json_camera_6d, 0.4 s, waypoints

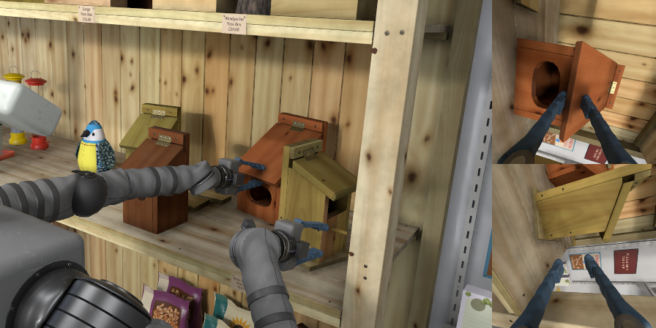R 164 174 1214, 60 4 80, 19 -98 -10, 45. L 37 32 1609, 65 -2 76, 15 -98 -15, 30. Camera 1599, 5 -96 -27
{"right": {"position": [0.164, 0.174, 1.214], "rotation": [-0.780, -0.212, 0.589, 0.193, -0.976, -0.096], "gripper": 0.045}, "left": {"position": [0.037, 0.032, 1.609], "rotation": [-0.748, -0.211, 0.629, 0.149, -0.977, -0.151], "gripper": 0.030}}

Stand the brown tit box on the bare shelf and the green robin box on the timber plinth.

{"right": {"position": [0.165, 0.174, 1.214], "rotation": [-0.780, -0.212, 0.589, 0.193, -0.976, -0.096], "gripper": 0.045}, "left": {"position": [0.036, 0.034, 1.609], "rotation": [-0.749, -0.214, 0.627, 0.160, -0.977, -0.142], "gripper": 0.001}}
